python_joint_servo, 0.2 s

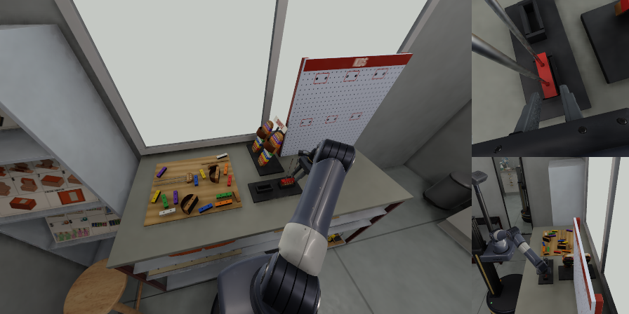R joints 43 71 44 21 86 -137, 522 -315 88, 0 49 -87, 100 -1 0, 31. Torso joints 530. Base. Head -12 43. Camera 23 135 781, 72 -15 -68, -20 -98 0
arm.servo_j([0.745, 1.239, 0.769, 0.374, 1.504, -2.399])
arm.gripper.move(0.031)
torso.move(0.530)
base.move(0.000, 0.000, 0.000)
head.move(-0.205, 0.749)

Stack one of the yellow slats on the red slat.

arm.servo_j([0.781, 1.129, 0.874, 0.385, 1.493, -2.199])
arm.gripper.move(0.036)
